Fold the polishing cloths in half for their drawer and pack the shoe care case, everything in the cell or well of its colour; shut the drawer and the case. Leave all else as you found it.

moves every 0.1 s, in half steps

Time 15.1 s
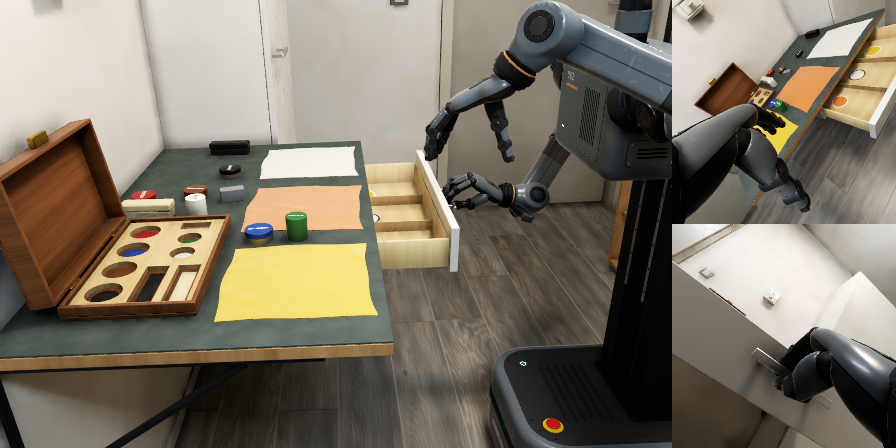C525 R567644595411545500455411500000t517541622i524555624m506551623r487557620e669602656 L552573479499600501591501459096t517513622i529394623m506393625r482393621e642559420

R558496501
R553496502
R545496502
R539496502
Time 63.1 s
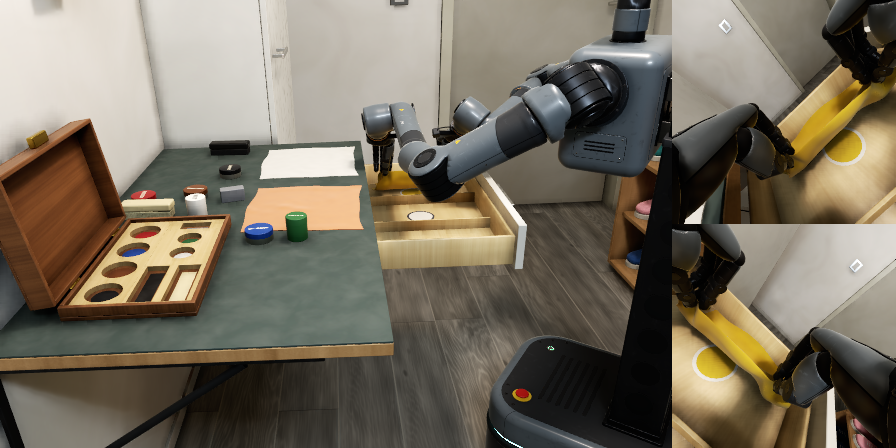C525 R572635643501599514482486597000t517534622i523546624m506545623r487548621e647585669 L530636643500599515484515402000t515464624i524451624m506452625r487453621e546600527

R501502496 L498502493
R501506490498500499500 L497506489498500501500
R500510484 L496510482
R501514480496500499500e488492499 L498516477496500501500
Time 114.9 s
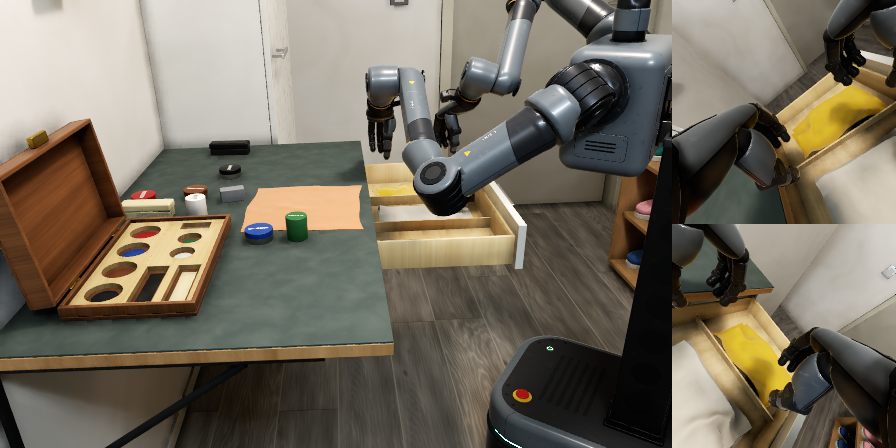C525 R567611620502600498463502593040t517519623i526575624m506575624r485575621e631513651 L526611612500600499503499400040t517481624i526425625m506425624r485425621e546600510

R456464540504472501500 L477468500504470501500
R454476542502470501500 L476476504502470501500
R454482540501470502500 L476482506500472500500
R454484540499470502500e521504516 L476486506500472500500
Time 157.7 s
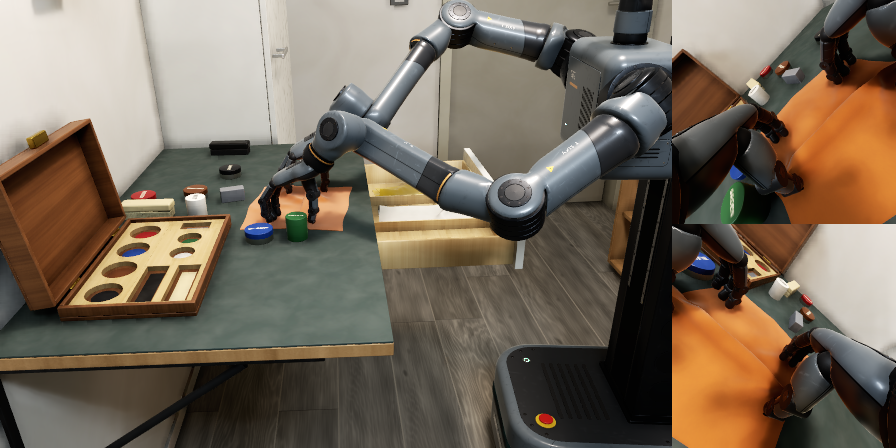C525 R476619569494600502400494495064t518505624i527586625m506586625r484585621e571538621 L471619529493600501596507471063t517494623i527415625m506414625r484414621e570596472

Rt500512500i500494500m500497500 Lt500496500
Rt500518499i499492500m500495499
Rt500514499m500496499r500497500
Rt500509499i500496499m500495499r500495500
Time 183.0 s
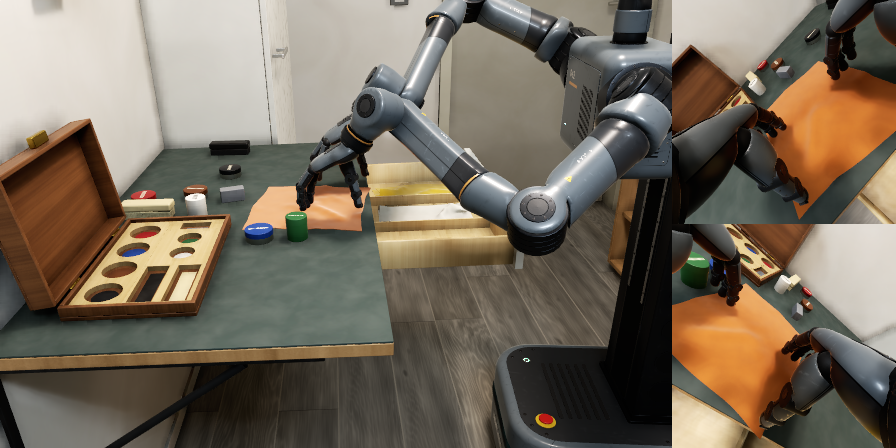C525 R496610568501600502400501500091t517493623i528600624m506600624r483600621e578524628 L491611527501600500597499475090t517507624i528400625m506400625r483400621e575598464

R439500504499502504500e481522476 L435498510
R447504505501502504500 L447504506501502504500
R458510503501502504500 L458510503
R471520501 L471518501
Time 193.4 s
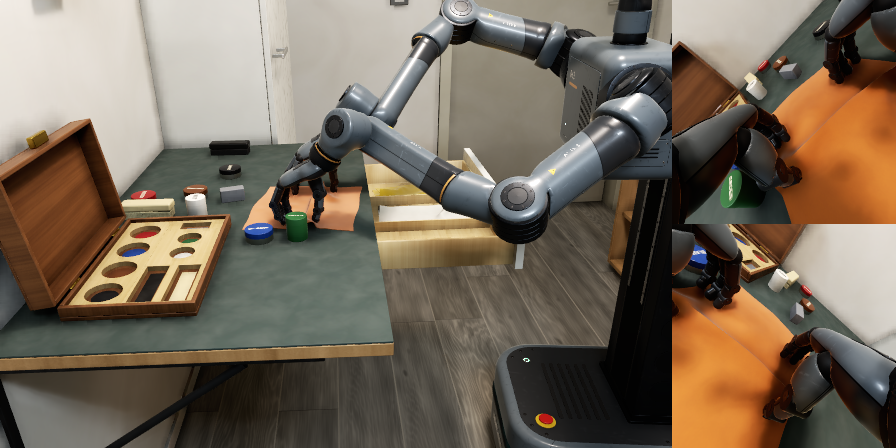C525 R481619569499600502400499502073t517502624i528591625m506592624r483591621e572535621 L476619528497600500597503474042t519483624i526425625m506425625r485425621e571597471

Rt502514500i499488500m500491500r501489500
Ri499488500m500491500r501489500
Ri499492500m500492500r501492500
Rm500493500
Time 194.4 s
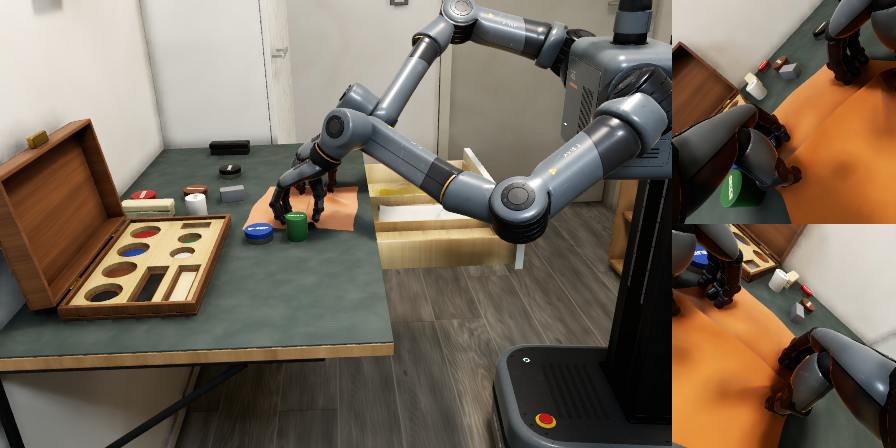C525 R482619569499600502400499502050t518511624i526577625m506577624r485578621e572535621 L476619528497600500597503474041t519483624i526425625m506425625r485425621e571597471

R498502501501500504500 L500502500501500502500
R498502499500500506500 L500502500501500504500
R498502499500500506500 L498502499501500504500
R496504501500500506500e501496498 L498502501501500504500
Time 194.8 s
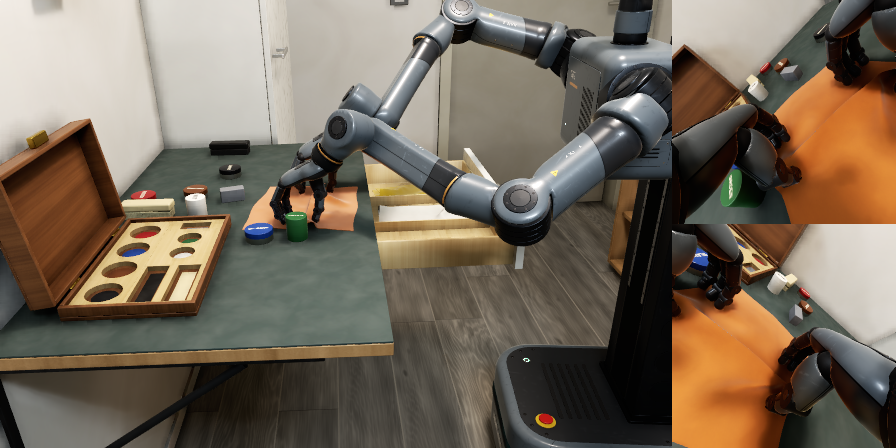C525 R482619569496600502400496501049t518512624i526577625m506577624r485578621e572535622 L476619528494600501596506474041t519483624i526425625m506425625r485425621e572598471

R496504501500500506500 L498502501501500504500
R489504501 L492502500
R485504502 L485502500
R482506504 L482504504
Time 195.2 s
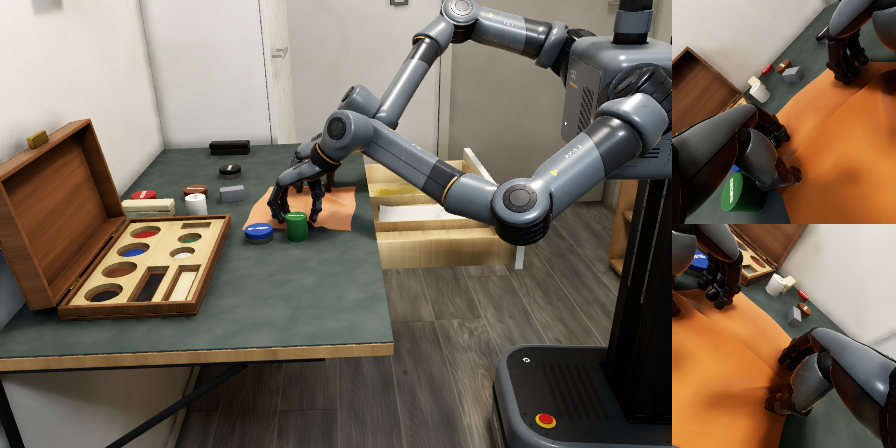C525 R480619569494600502400494501050t518510624i526577625m506577624r485578621e572535621 L474619528493600501596507474042t519483624i526425625m506425625r485425621e572598471

R482506504 L482504504
R480506505 L483504502
R481506503 L483504502
R485506502500502500500 L487504501
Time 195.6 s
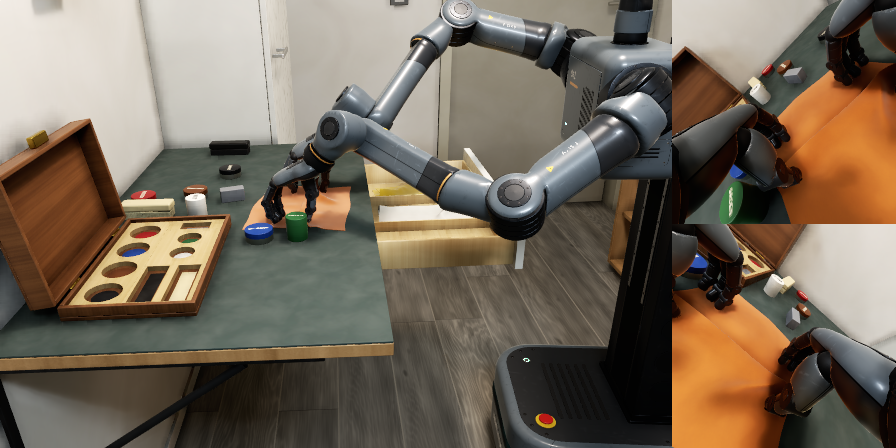C525 R477619569494600502400494502051t518510624i526577625m506577624r485578621e571536620 L471619529493600501596507474042t519484624i526425625m506425625r485425621e570596473

R491506504501502498500 L492504500499500498500
R493506504501500496500 L496504501499500496500
R493506502499500496500 L496504501499500496500
R496506501499500498500 L498504499499500496500
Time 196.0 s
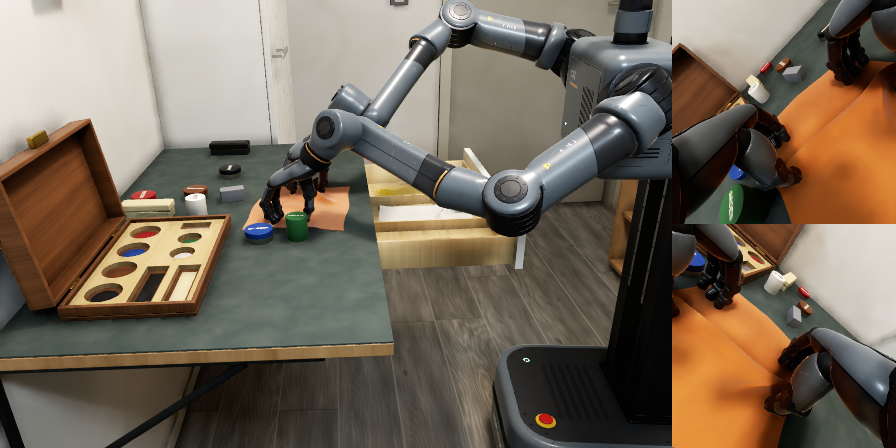C525 R476619569498600502400498502050t519510624i526577625m506577624r485578621e570537619 L471619529496600500597504474042t519484624i526425625m506425625r485425621e569595474

L498504499
R496504501500500500500
hold
hold
hold
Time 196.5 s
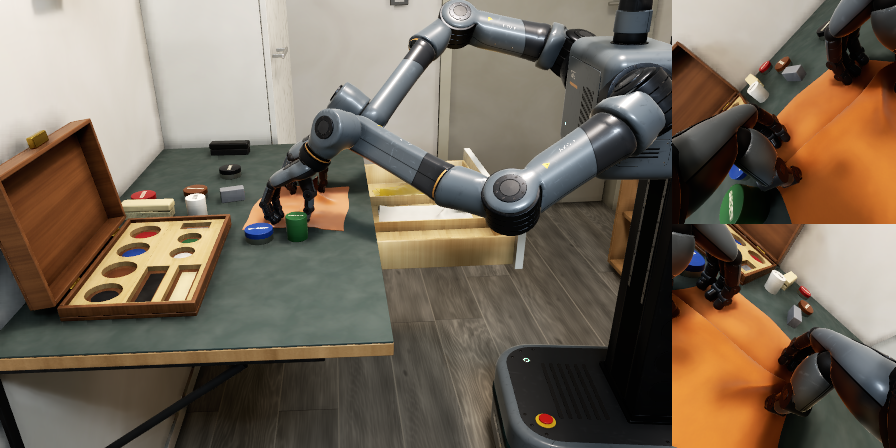C525 R476619569499600501400499502050t519511624i526577625m506577624r485578621e570537619 L471619529497600500597503474042t519483624i526425625m506425625r485425621e569595475

R498506501501500502500
L498504501501500502500
R496508501
L498506499
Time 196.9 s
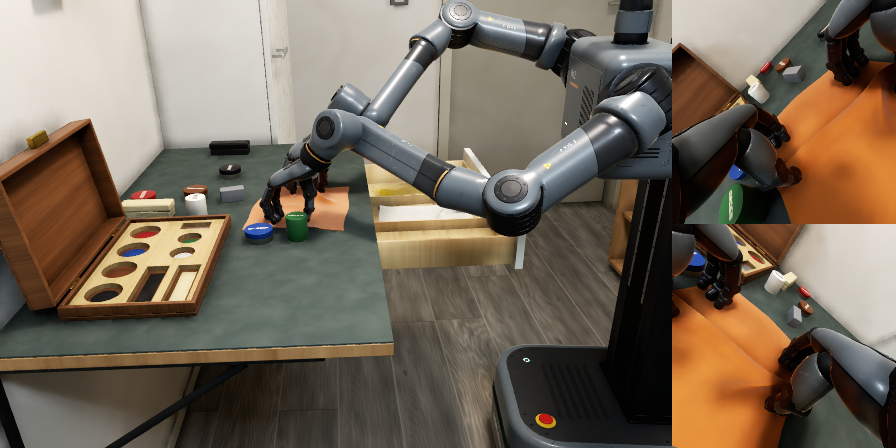C525 R476619569498600502400498502050t518511624i526577625m506577624r485578621e570537618 L471619529496600501597504474042t519484624i526425625m506425625r485425621e569595474

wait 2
Lt502488500i499506500m500506501r501507500
hold
Li499507500m500507500r501507500
Li499506499m500507499r500505500
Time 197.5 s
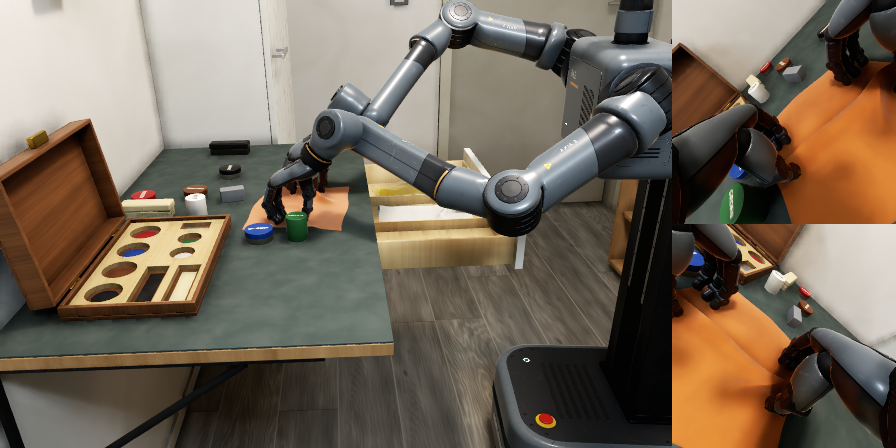C525 R476619569498600502400498502050t518511624i526577625m506577624r485578621e570537618 L471619529496600501597504474030t520478624i526431625m506431625r486432621e569595474

Lm500505499
Li500503500
hold
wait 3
Rt501508500i499493500m500493500r501493500
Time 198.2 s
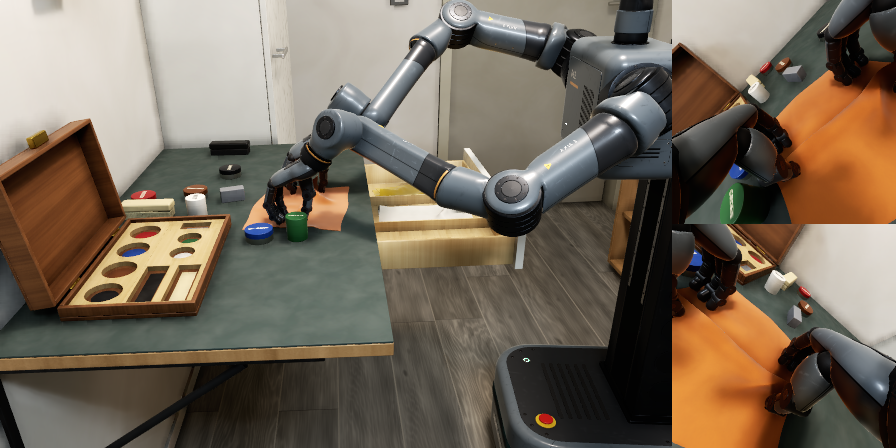C525 R476619569498600502400498502050t518511624i526577625m506577624r485578621e570537618 L471619529496600501597504474025t520477625i525436625m506436624r486435621e569595474

Rt502517500m500494501
Ri499493500m500493501r501492500
R496508501i499493500m500493500r501493500
hold
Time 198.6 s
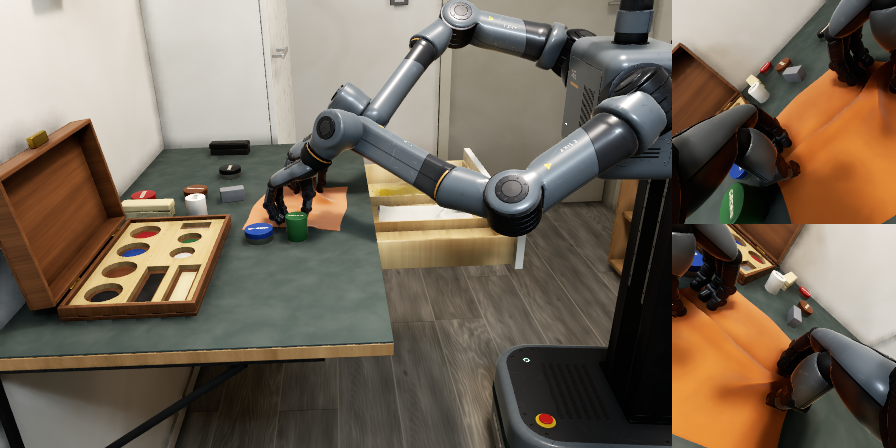C525 R477619569498600502400498502036t519517625i526569625m506569625r485569621e570537618 L471619529496600501597504474024t520476624i525436625m506436624r486435621e569595474

hold
hold
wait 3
Lt501491499i500505500m500506500r500505500
Lt502484498
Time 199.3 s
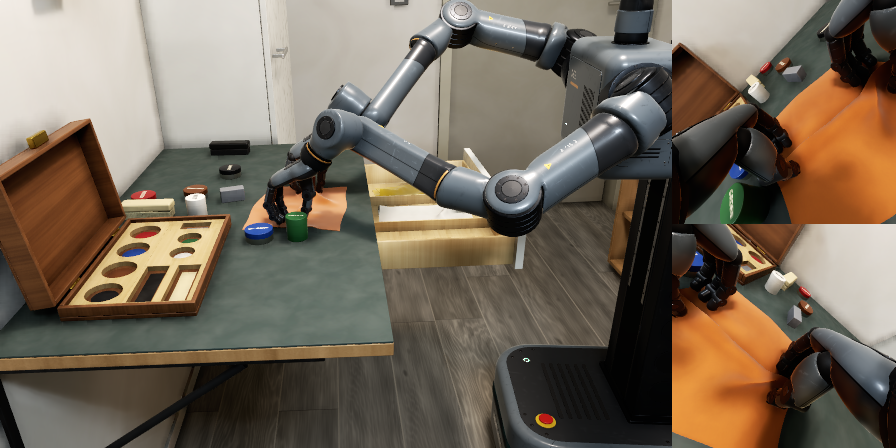C525 R477619569498600502400498502031t519518625i525565625m506565625r486566621e570537618 L471619529496600501596504474022t520475624i525437625m506437625r486436621e569595474

Li500505500m500507499
Lt503485498i499507499m500507498
Li499507498
hold
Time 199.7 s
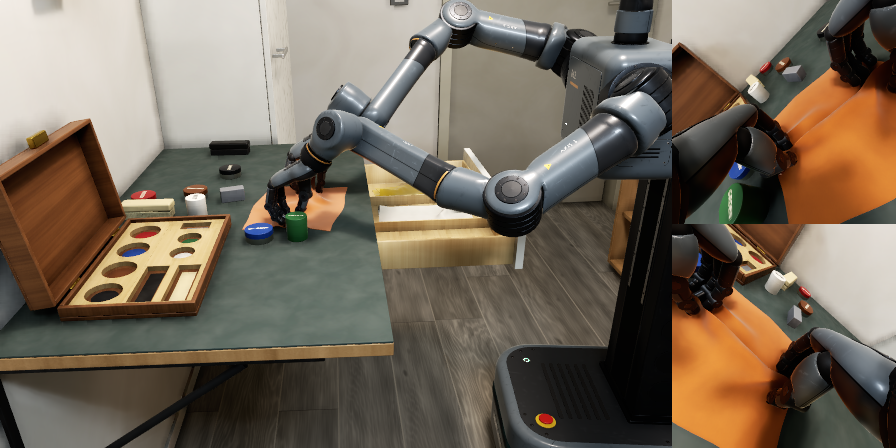C525 R477619569498600502400498502031t519518625i525565625m506565625r486566621e570537618 L471619529496600501596504474000t522461623i524444624m506446623r486440621e569595474

Li500503499
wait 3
Rt502515500i499495500m500493500r501493500
Rt503518499
Rt503519498i500495500m500493499
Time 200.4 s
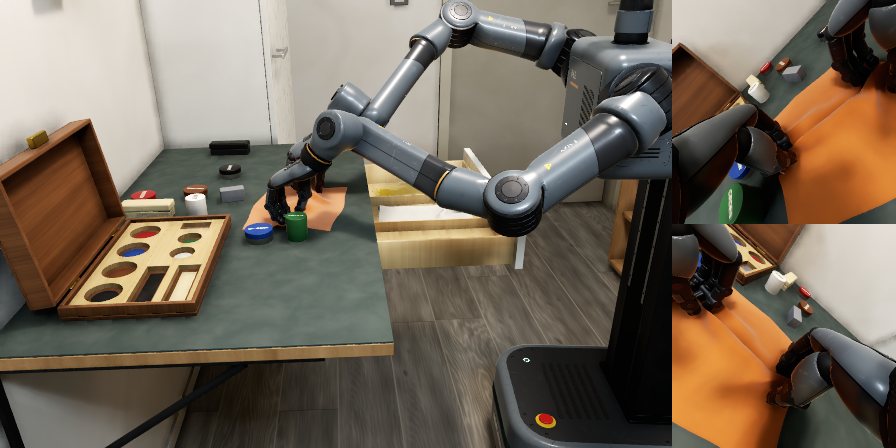C525 R477619569498600502400498502025t519520626i525562625m506561625r486561621e570537618 L471619529496600501596504474000t522461623i524444624m506447623r486440621e569595474

Rt504523496i499494499m500492498
Rt503520496i499493499
Ri499493499
hold
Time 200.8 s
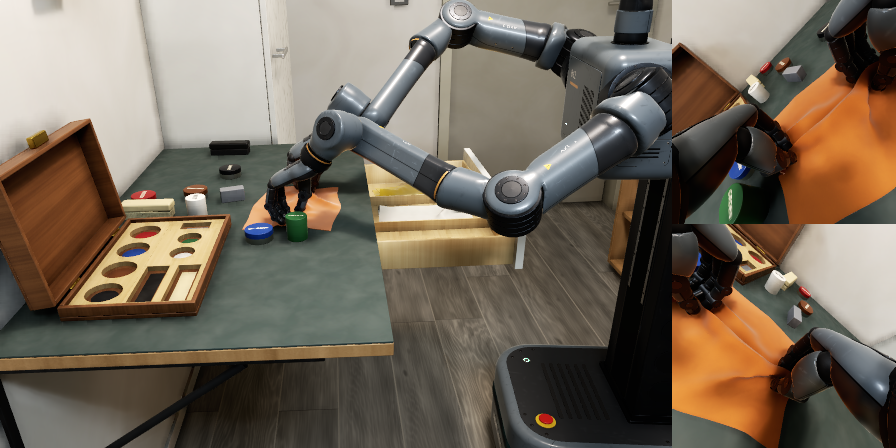C525 R476619569498600502400498502001t521537624i524555624m506553623r486559621e570537618 L471619529496600501596504474000t522461624i524444624m506447623r486440621e569595474

Ri500498499
hold
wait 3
R496502501 L496500501
R498498501 L496496501
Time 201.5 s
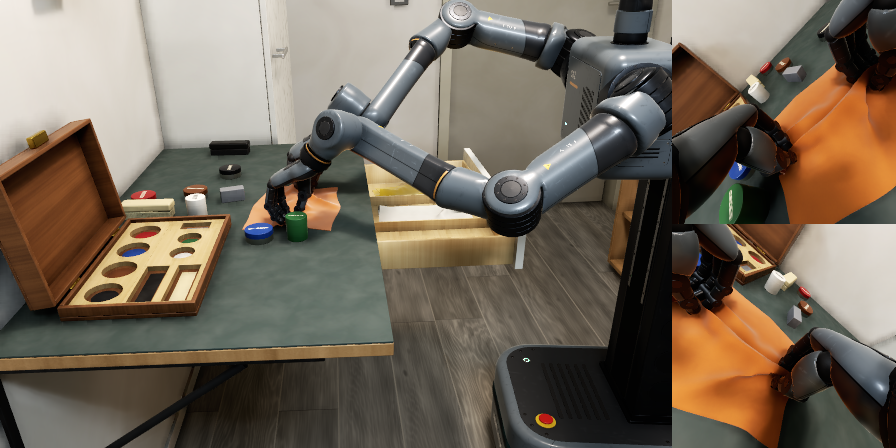C525 R476619569498600502400498502000t522538624i524555624m506553623r486559621e570537619 L470619529496600501597504474000t522460623i524444624m506447623r486440621e569595474

R498488501 L498488501
R502478501 L501478502
R504468501 L505468503500500500500
R505466503e508476502 L506466502
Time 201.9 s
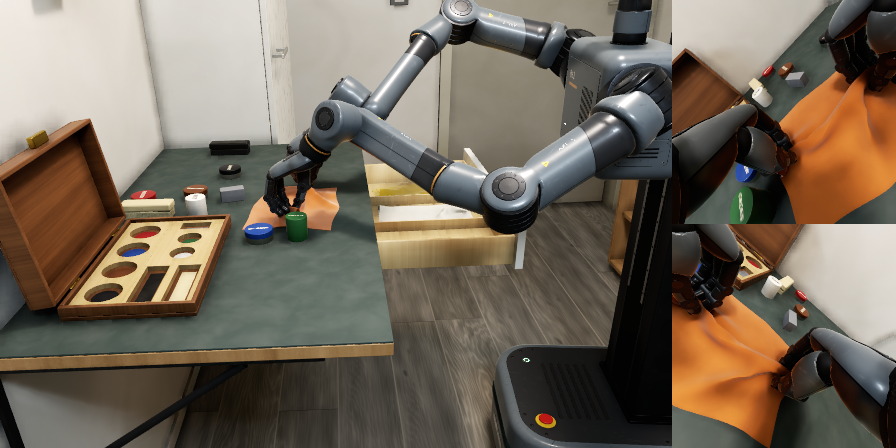C525 R477614570498600502400498502000t522538623i524555624m506553623r486559621e571535620 L471614529496600501597504474000t522460623i524444624m506447623r486440621e568594474

R506462502 L506464502499500498500
R506460502501500498500t501505499 L508460502
R507458504 L510458503
R509458505 L510460501501500498500
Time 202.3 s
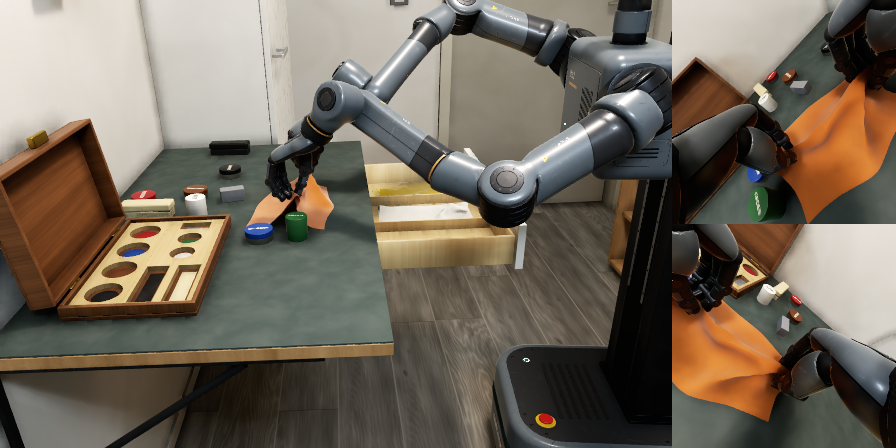C525 R478605570498600502400498502000t522539624i524556624m506554623r486559621e574530621 L473605530497600500597503474000t522460623i524444624m506447623r486440621e566591474

R510458503499500498500 L510460501
R509458505 L510460503501500498500
R510460503e513476506 L508460502
R512458503501502498500e514474502 L510460503499502498500
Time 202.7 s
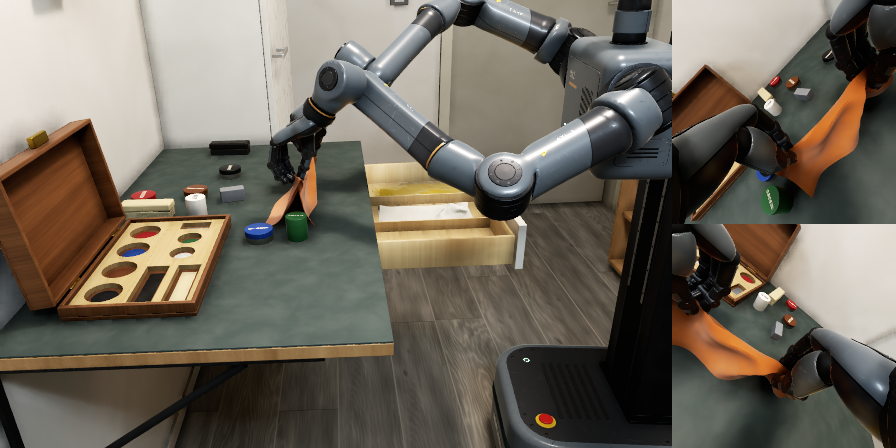C525 R480596571499600501400499502000t522539624i524556624m506554623r486559621e576525623 L475596530498600501597502474000t522460623i524444624m506447623r486440621e565587475

R518462503501504498500e514476504 L512460503499504498500e493478496
R523466500501506498500 L514462502500508500500
R529474499501510498500 L514468504500512500500
R532480498500514500500 L514478504501512498500
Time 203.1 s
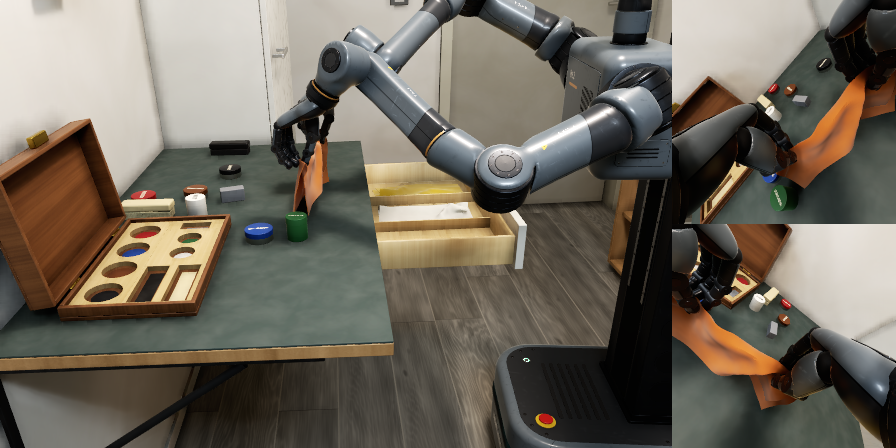C525 R486589571500600501400500509000t522539623i524556624m506554623r486559621e580519625 L478589531499600500595501467000t522460623i524444624m506447623r486440621e564584474

R532484498500514500500 L512484503500514500500
R533488499500514500500 L512488503500514500500
R532490496500514500500 L512490503500514500500
R532490496501514498500 L514490504500514500500
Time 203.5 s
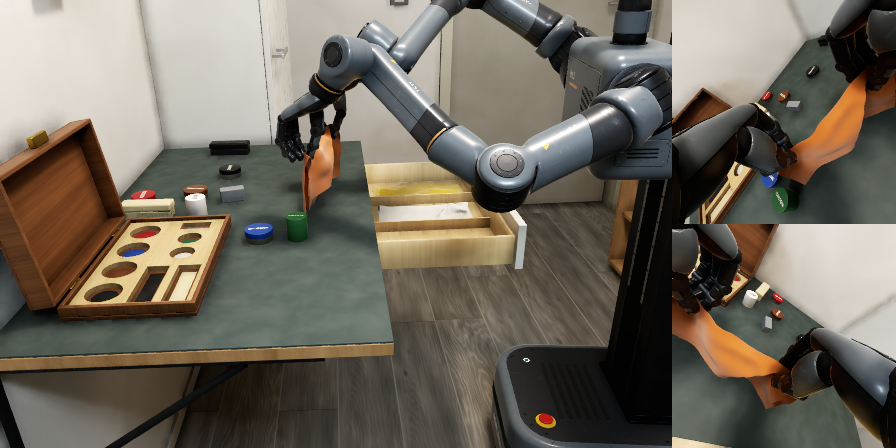C525 R493587571500600501402500520000t522539623i524556624m506554623r486559621e583515626 L480586532499600500590501457000t523460623i524444624m506447623r486440621e564583473

R530490498501514498500e513478497 L512490503500514500500
R527492499500512500500 L510490503500512500500
R523492498500510500500 L510492503501510498500
R518494501501508498500 L508496502501508498500
